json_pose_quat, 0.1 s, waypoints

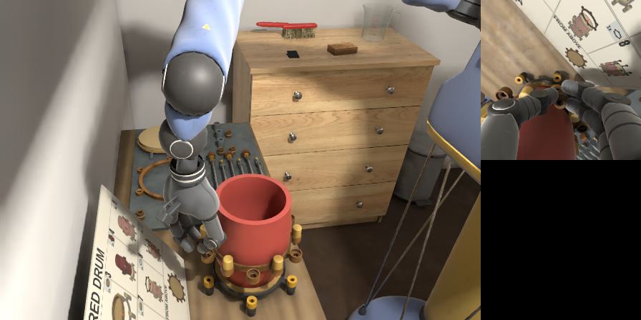R 761 16 181, -6 -6 -100, 68 -73 0, 7, tips 0 -15 176, 15 10 176, -15 18 178. Base. Camera 810 571 782, -19 -79 -58, -98 21 3
{"arm": {"position": [0.761, 0.016, 0.181], "rotation": [0.017, 0.930, 0.365, -0.037], "gripper": 0.007, "thumb": [0.000, -0.015, 0.176], "index": [0.015, 0.010, 0.176], "middle": [-0.015, 0.018, 0.178]}, "base": [0.000, 0.000, 0.000]}

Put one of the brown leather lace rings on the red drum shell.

{"arm": {"position": [0.749, 0.013, 0.168], "rotation": [0.014, 0.930, 0.366, -0.037], "gripper": 0.000, "thumb": [0.000, -0.010, 0.174], "index": [0.015, 0.011, 0.175], "middle": [-0.015, 0.009, 0.175]}}
